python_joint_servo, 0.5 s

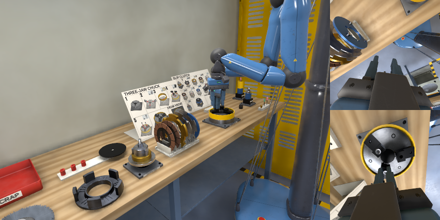R joints -29 0 94 0 -94 149, 393 -41 107, 0 0 -100, -87 49 0, 11. L joints 3 -13 127 0 -113 -72, 340 229 218, 1 0 -100, -93 -36 -1, 38. Torso joints 844. Base. Camera 166 1216 533, 40 -86 -33, -91 -40 -7
right.servo_j([-0.512, 0.005, 1.635, -0.002, -1.639, 2.600])
right.gripper.move(0.011)
left.servo_j([0.050, -0.230, 2.218, 0.000, -1.981, -1.256])
left.gripper.move(0.038)
torso.move(0.844)
base.move(0.000, 0.000, 0.000)

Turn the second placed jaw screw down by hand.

right.servo_j([-0.513, 0.000, 1.639, -0.002, -1.638, 2.901])
right.gripper.move(0.028)
left.servo_j([0.050, -0.231, 2.219, 0.000, -1.981, -1.256])
